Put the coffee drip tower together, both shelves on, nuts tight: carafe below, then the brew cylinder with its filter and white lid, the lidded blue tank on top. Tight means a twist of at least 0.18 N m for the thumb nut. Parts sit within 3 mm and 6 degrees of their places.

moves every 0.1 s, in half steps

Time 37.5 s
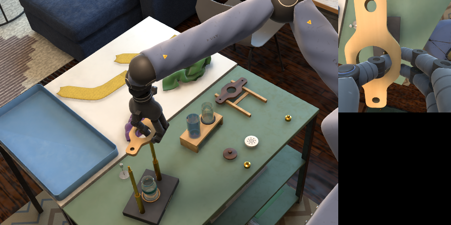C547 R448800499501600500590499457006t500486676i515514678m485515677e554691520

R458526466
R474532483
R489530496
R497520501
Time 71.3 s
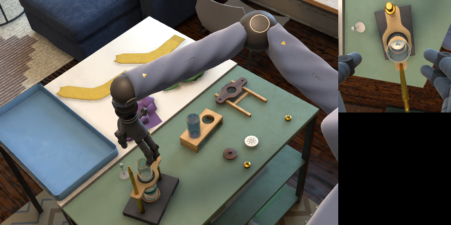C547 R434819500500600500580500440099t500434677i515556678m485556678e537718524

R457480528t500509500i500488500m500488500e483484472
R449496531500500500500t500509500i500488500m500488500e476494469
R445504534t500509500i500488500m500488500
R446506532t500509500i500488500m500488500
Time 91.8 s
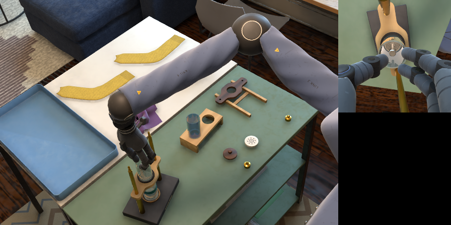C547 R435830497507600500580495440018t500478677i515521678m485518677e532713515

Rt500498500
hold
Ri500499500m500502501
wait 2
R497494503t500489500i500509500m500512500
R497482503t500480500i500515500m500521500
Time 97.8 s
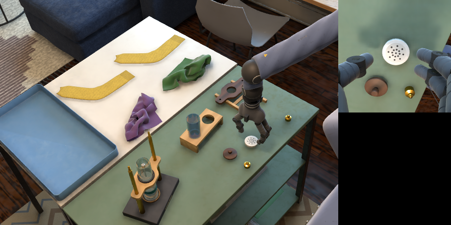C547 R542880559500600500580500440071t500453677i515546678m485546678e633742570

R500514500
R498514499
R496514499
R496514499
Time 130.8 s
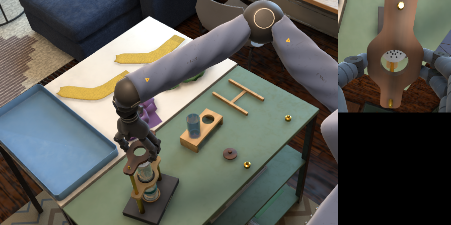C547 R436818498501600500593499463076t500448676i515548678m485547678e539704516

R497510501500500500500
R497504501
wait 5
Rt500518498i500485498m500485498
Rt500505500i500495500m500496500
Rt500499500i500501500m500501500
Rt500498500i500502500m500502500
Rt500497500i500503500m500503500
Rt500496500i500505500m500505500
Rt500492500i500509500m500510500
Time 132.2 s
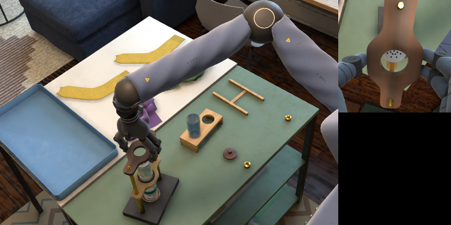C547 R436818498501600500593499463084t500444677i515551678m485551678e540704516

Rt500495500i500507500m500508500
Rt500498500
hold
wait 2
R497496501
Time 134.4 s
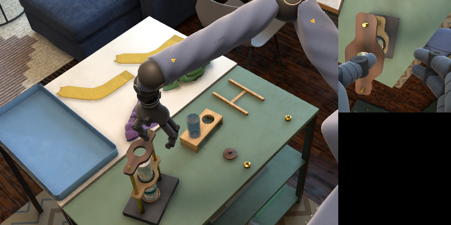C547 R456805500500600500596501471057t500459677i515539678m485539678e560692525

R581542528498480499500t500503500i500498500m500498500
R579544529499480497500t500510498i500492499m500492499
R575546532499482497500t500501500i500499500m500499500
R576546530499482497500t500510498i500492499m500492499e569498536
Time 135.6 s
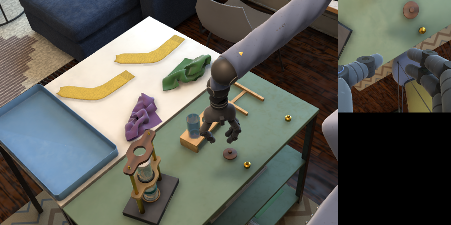C547 R511833518499600500599501514038t500469677i515529678m485530678e602699550

R577556533501480498500
R567562531499484497500e564522523
R559570530499484497500e551528523
R548578526501486498500e538534524
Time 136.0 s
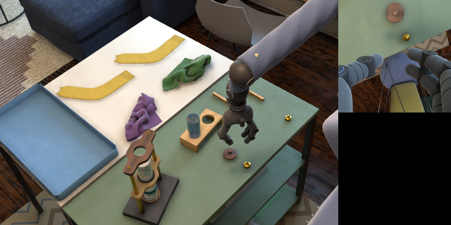C547 R526846525500600500596500528038t500469677i515530678m485530678e613706556

R537584521500488500500e536558534
R526588515500490500500e531580540
R521590513
R512582507502498501500
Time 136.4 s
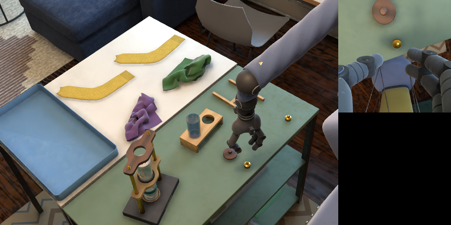C547 R534864529500600499594500534038t500469677i515530678m485530678e617722564

R502572501502498501500e511572526
R498558499e513568522
R498544499e508540512
R498524499
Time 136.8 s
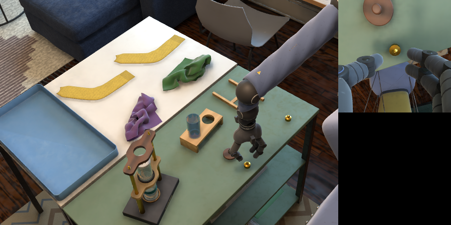C547 R534876529500600500594500535038t500469677i515530678m485530678e616735568

hold
R497504501
hold
hold
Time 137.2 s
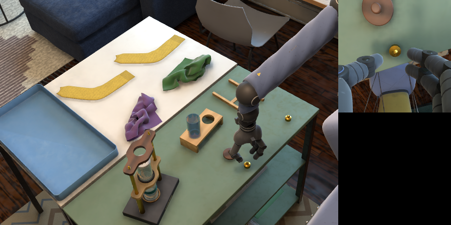C547 R534877529500600500594500535038t500469677i515530678m485530678e616736568

R496506500
R496510500
R494514500
R494516500
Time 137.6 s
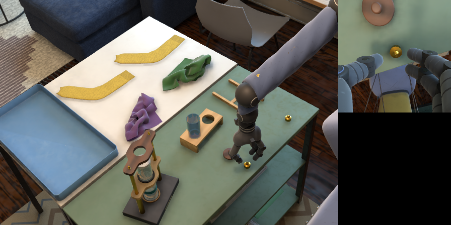C547 R534879529500600500594500535038t500469677i515530678m485530678e615737568

R496514500
R497514501
R497514501
R497516501
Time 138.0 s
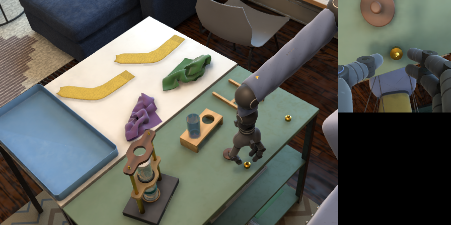C547 R534881529500600500594500535038t500469677i515530678m485530678e615739569

R497514501
R497514501
R496514499
R496514499
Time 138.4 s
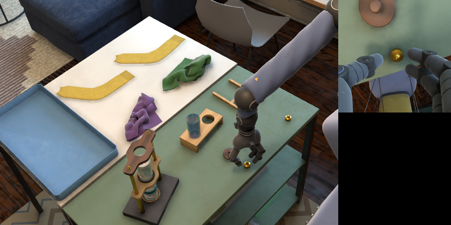C547 R533884528500600500594500535038t500469677i515530678m485530678e614741569

R496514500
R497516501
R498516499
R498514499e516512504
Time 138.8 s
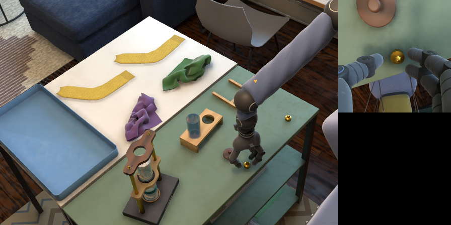C547 R533886528500600500594500535038t500469677i515530678m485530678e613743569

R497512501e521522506
R499512504e521526506
R497510503e516516504
R497512501
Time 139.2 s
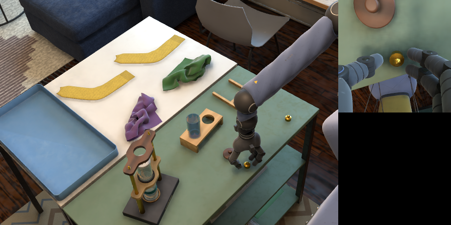C547 R533888529500600500594500535038t500469677i515530678m485530678e615749571

R496510500
R496508500
R497508501
hold
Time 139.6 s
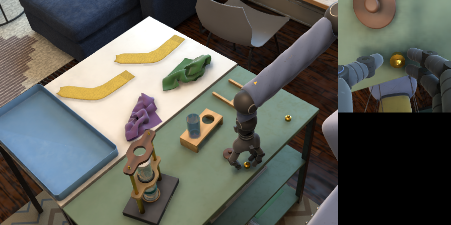C547 R533890529500600500594500535038t500469677i515530678m485530678e615750571

R498506499
R498506499
R497508501
R497508501
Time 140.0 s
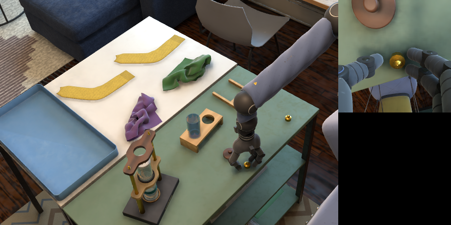C547 R533890529500600500594500535038t500469677i515530678m485530678e615750571

R497504501
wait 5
Rt500501500m500499500
Rt500505500i500496501m500495500
hold
Rt500505500i500496500m500495500
Rt500505500i500494500m500495500
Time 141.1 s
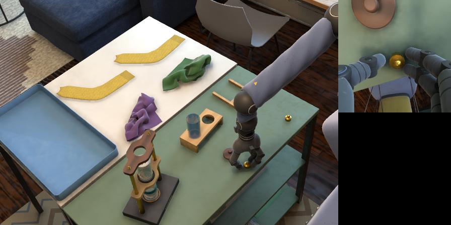C547 R533890529500600500594500535030t500474677i515527678m485525678e615750571

Rt500505500m500495500
Rt500505500i500495500m500495500
Rt500505500i500495500m500495500
Rt500505500i500495500m500495500
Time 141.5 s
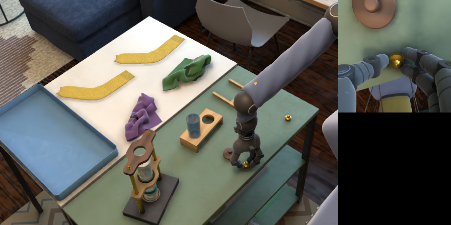C547 R533890529500600500594500535019t500479677i515521678m485520678e615750571

Rt500501500i500495500m500500499
R498504499i500498500
Rt500506497i500496498m500495498
Rt500512496i500493497m500490498
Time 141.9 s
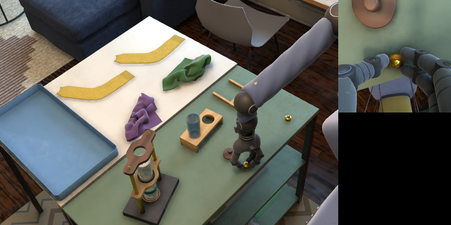C547 R533890528500600500594500535017t500480677i515518678m485520678e615750571

Rt500511496m500491498
hold
hold
R497498501t500510496i500493497
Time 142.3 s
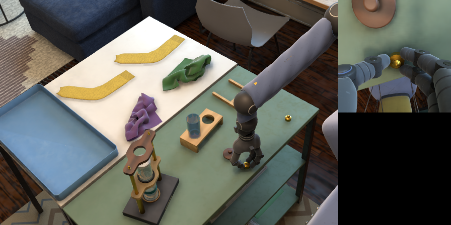C547 R533890528500600500594500535015t500481676i515518678m485519678e615750571

R497490501m500492497
R497482501t500511496m500491497
R497478501i500492497
R497472501t500512496m500490497
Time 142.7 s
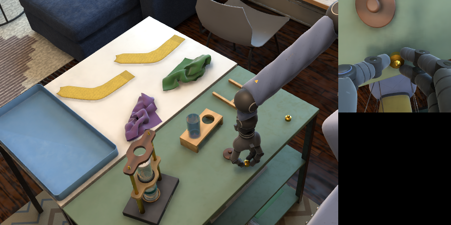C547 R533886529500600500594500535015t500481676i515518678m485519678e616748570

R497464501501498498500t500513495i500491497m500489496
R496448500501494498500i500490497
R492434499498492499500e520444488
R479422498498488499500e513432484
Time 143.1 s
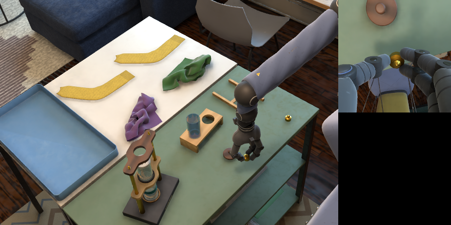C547 R533875528500600500592500538014t500481676i515518678m485519678e618740569

R467420496500484500500
R456422491501478498500
R448426490499474497500
R442430490498472499500
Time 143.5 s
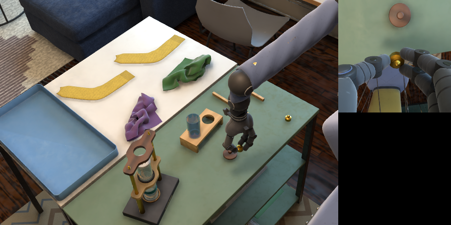C547 R525857527500600500585500552014t500481676i515518678m485519678e614728565

R439432491500472500500e472440474
R440432489500470500500e469436470
R438432488500470500500
R438434488500472500500
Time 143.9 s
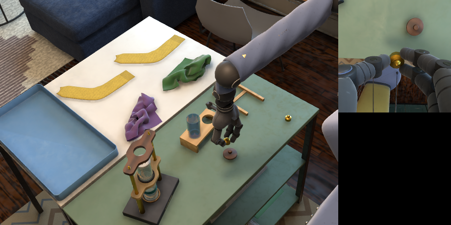C547 R512842524500600500572500570014t500481676i515518678m485519678e605717559

R436436492500472500500
R438438493500470500500
R437436490500470500500
R438434488501472498500e471442460
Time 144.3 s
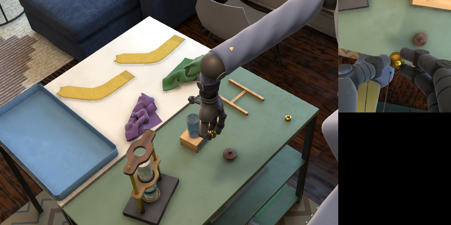C547 R499827522500600500554500584014t500481676i515518678m485519678e596708553

R437430490500472500500e472440457
R437432490500470500500
R437434490500470500500
R433438490500472500500
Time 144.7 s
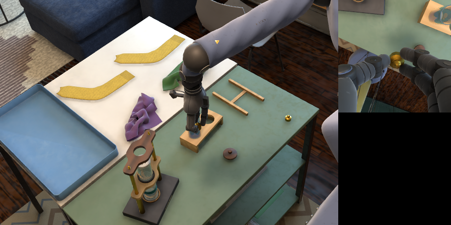C547 R487811520500600500535500594014t500481676i515518678m485519678e587698544

R428442491500472500500
R420452490500472500500
R414464489500474500500
R409482491500478500500
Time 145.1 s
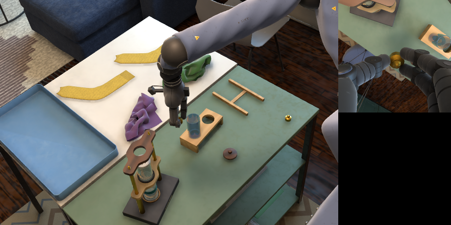C547 R470800517500600500515500599014t500481676i515518678m485519678e575692534

R405496496500480500500
R404504498500482500500
R406512497502484501500
R427526499502486501500
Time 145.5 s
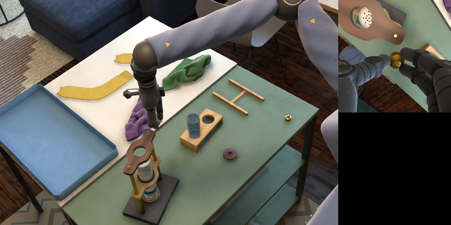C547 R450800516501600500501500600014t500481676i515518678m485519678e557694523

R452538500502490501500
R477540504
R493532501
R499520502
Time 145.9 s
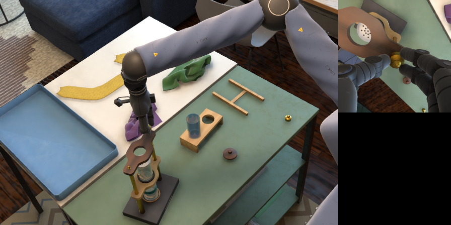C547 R444807516501600500496500600014t500481676i515518678m485519678e550698522

R497508501499500502500
hold
hold
R497506501
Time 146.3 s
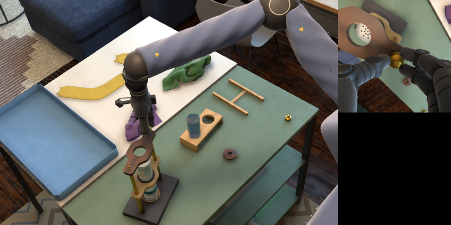C547 R444807516500600500496500600014t500481676i515518678m485519678e551698522

R498506499
R498508499
R498508499
R496508499
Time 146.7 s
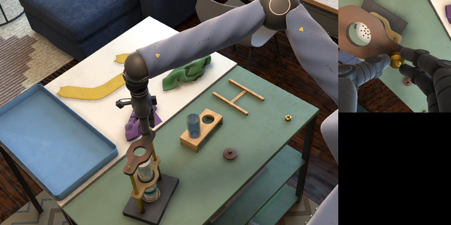C547 R445808516500600500496500600014t500481676i515518678m485519678e551699523

R496508500
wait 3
R497504501
hold
R497506501
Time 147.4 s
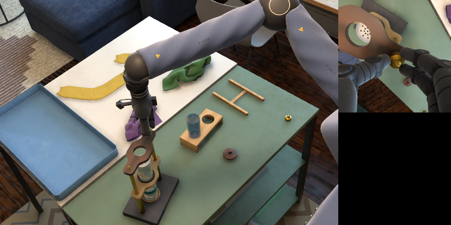C547 R445809516500600500496500600014t500481676i515518678m485519678e551699523

hold
hold
R496506500
hold
R497506501
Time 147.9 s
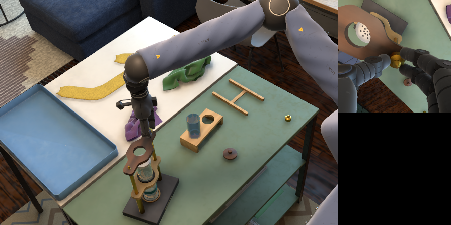C547 R445809516500600500496500600014t500481676i515518678m485519678e551700523

R497506501
R497508501
hold
R497504501
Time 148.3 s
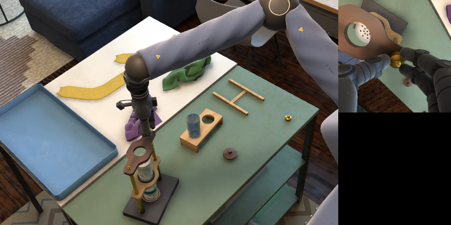C547 R445810516500600500496500600014t500481676i515518678m485519678e551700524

hold
hold
R497502501
hold
hold
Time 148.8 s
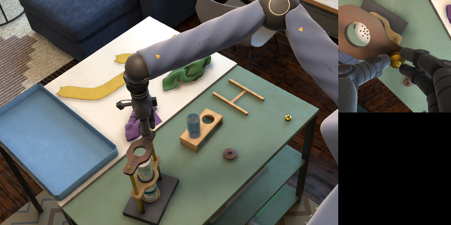C547 R445810516500600500496500600014t500481676i515518678m485519678e551700523

R497502501500502500500
R497504501500516500500
R497504501500532500500
R496506500501538498500
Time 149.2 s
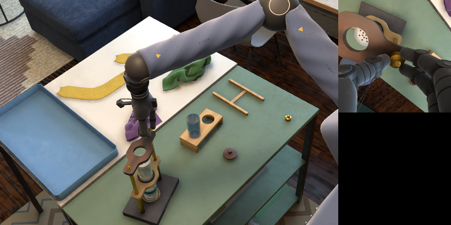C547 R445810516499600500512500599014t500481676i515518678m485519678e551701525

R496506500501540498500
R496506500500540500500
R497506503500540500500
R497506503498538499500
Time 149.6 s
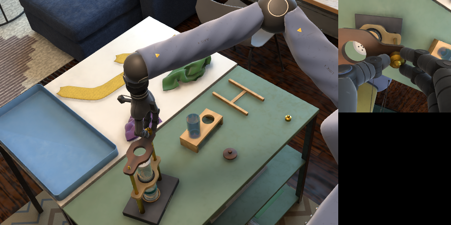C547 R444810516500600500541500591014t500481676i515518678m485519678e550704526

R496506500498538499500
R496506500500540500500
R497504503501540498500
R497504503501540498500
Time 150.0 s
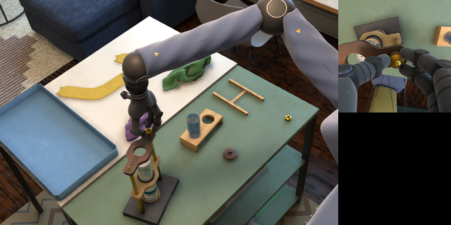C547 R444810516500600500566500575014t500481676i515518678m485519678e550707528

R496504500500540500500
R497504501500538500500
R497504503500538500500
R497506503500540500500
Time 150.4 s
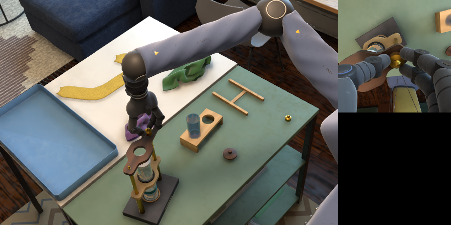C547 R444811516500600500585500553014t500481676i515518678m485519678e550710530

R497506503501540498500
R496506500499540497500
R496506500500540500500
R497504503500538500500
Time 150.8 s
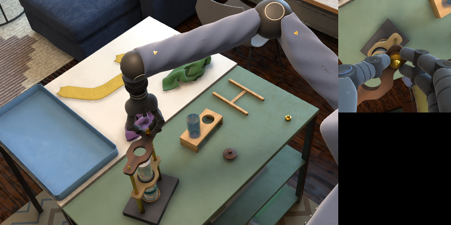C547 R443811516500600500597500525014t500481676i515517678m485518678e549713532

R497502501500538500500
R497504501500540500500
R497504501500540500500
R497504501500540500500
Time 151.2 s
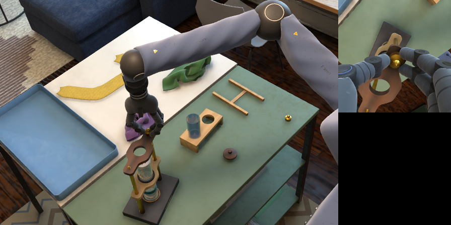C547 R443811516500600500600500495014t500481677i515517678m485518678e549716533

R497506501500538500500
R497506501500538500500
R497506501501540498500
R497506503499540497500
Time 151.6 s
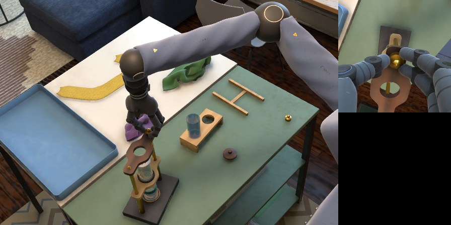C547 R443811517500600500594500466014t500481677i515517678m485518678e549719534

R497506501500540500500
R497506501500540500500
R497506503500538500500
R497506503500538500500
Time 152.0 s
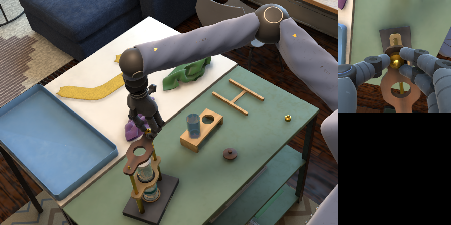C547 R444811517500600500580500440014t500481676i515517678m485518678e548721535

R497506501500540500500
R497504501500540500500
R497504503500538500500
R497506503500538500500
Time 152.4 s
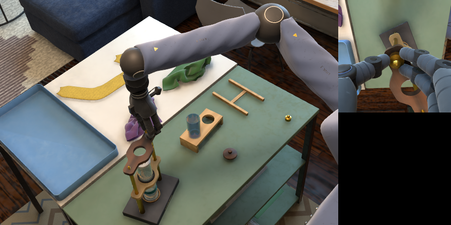C547 R444811517500600500559500419014t500481676i515517678m485518678e549721536

R497506501501538498500
R497504501501526498500
hold
hold
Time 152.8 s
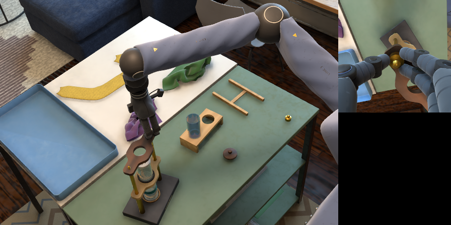C547 R444811517500600500546500411014t500481676i515517678m485518678e549720535

R497504503500500500500
R497506503500514500500
R497504501500530500500i500490496m500490497
R497504501500538500500
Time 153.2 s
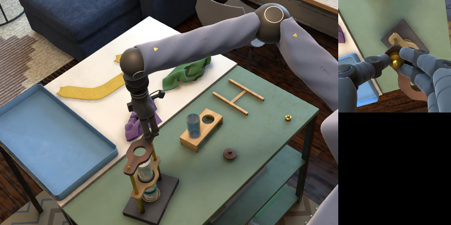C547 R444811517500600500532500405014t500481676i515517678m485519678e549721535

R497506503500540500500
R497504501500540500500
R497504501500540500500
R497506501500540500500
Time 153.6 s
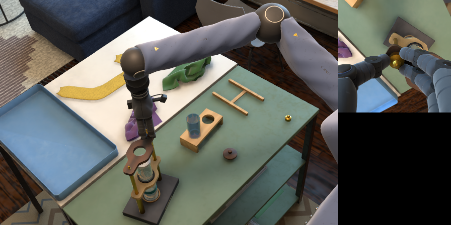C547 R444811517500600500503500400014t500481676i515517678m485519678e549721536

R497504501500540500500
R497504501500540500500
R497506501500540500500
R497504501501540498500
